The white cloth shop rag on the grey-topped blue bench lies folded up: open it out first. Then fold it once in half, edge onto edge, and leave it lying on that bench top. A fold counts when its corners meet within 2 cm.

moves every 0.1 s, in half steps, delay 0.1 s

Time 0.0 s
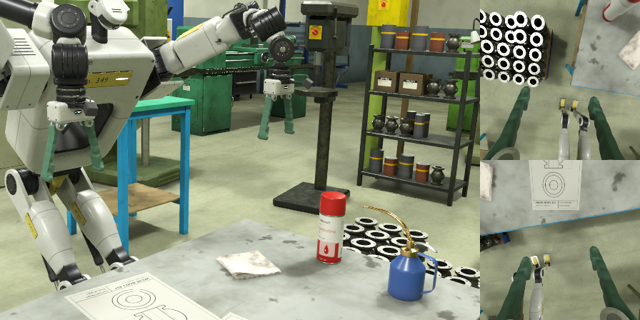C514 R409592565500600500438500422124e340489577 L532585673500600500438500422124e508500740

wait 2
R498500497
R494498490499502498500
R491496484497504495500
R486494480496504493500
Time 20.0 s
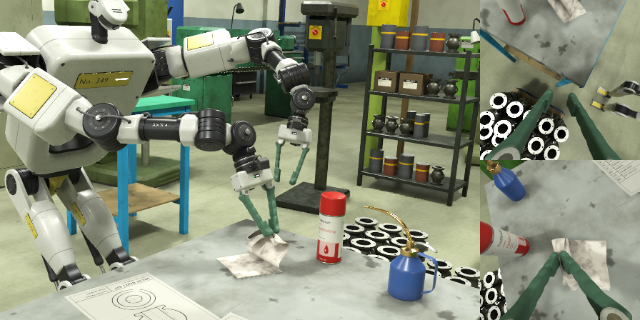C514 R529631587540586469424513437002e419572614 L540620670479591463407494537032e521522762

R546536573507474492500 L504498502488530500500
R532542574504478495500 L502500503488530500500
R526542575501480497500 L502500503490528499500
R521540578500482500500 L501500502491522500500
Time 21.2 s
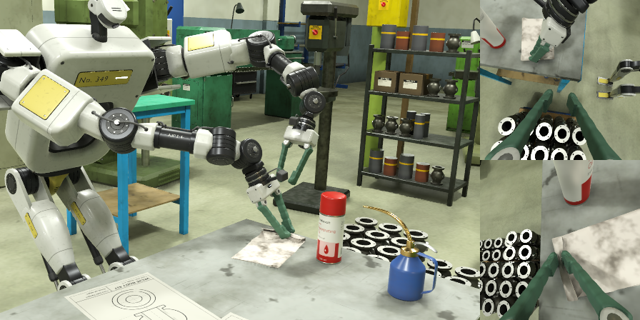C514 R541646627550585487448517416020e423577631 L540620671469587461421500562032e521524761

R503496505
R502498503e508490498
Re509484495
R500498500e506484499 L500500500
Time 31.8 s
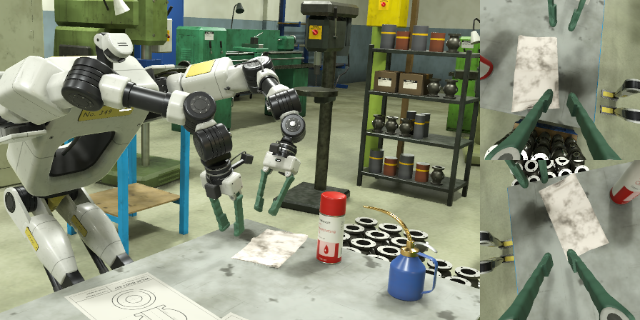C514 R501632595521594528578501438032e411542594 L524633636471587459418499557032e519545737

R502504499 L502504499500498500500
R509512495505496497500 L503512501500492500500
R517524490510492494500 L505524504500486500500
R519542489514488492500 L506540503501482502500
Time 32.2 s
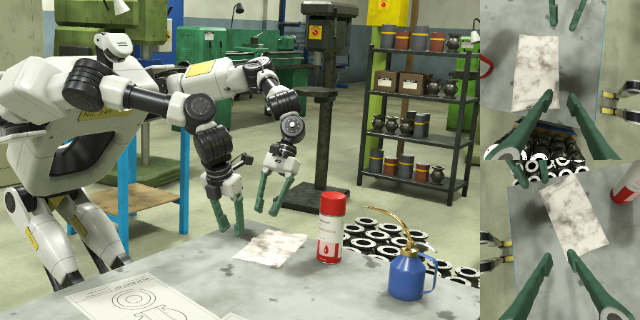C514 R502634594521593530580502440032e413546594 L524635636472587458416499554032e520547739

R518554492515486489500 L505550502501480502500
R511554496511492491500 L503546501500488500500
R506540499 L500532500
R503520501 L500516500
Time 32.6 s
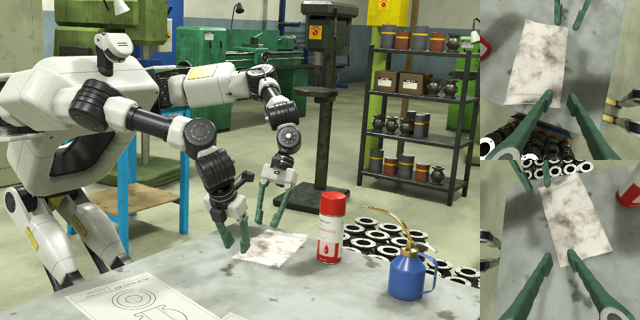C514 R505644593523589540584502446032e415556594 L525644637476587456411498545032e522552740

hold
hold
hold
hold
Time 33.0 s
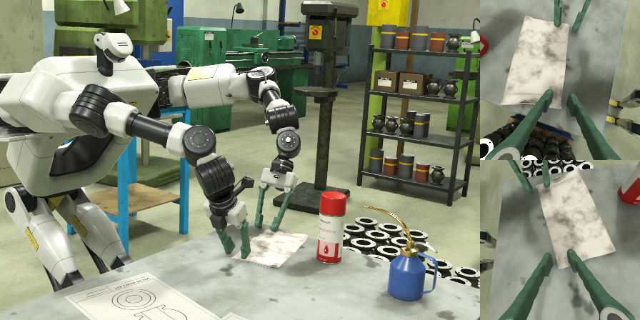C514 R506646593524588540584502446032e415558594 L525646637476587456411498545032e522553740

R499502498 L500504500
R496504498 L500506500
R496506498 L500508500
R499506498
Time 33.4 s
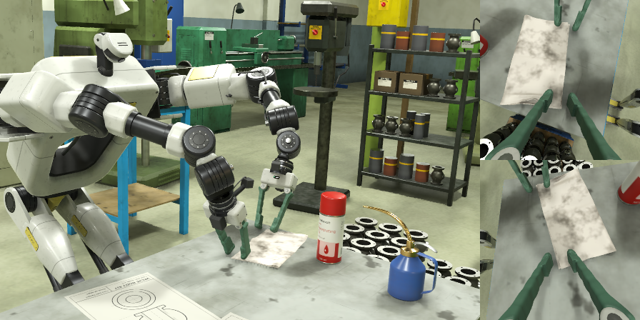C514 R505646592524588540584501446032e415558594 L525646637476587456411499545032e522554740

hold
L500508500
R500508500
R500506500501500502492 L500506500501500502493
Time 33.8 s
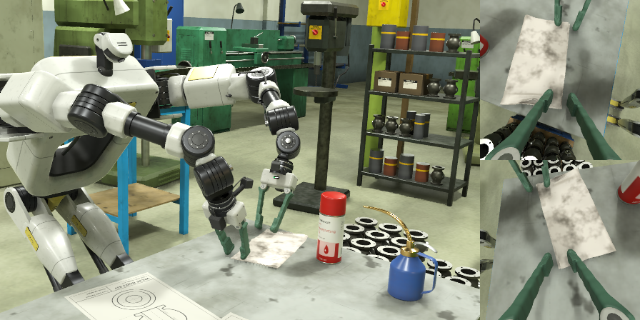C514 R505646592525588540584501446032e415558594 L525646637477587456411499545032e522554740

R503506498 L503506498
R507506496500500500484 L507506496501500502485
R507506496 L508506498
R507504496501500502492 L506506499500500500489
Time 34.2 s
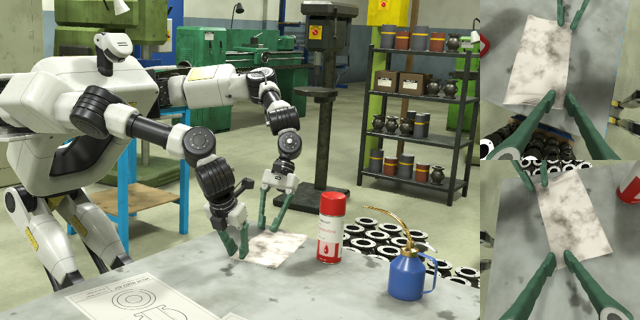C514 R506647591525588540584501446016e416559595 L527647636476586456411498545017e522554739

R507504496 L508504498
R510504497500500500495 L509504495500500500495
R508504493 L509504495
R506504494 L507504496
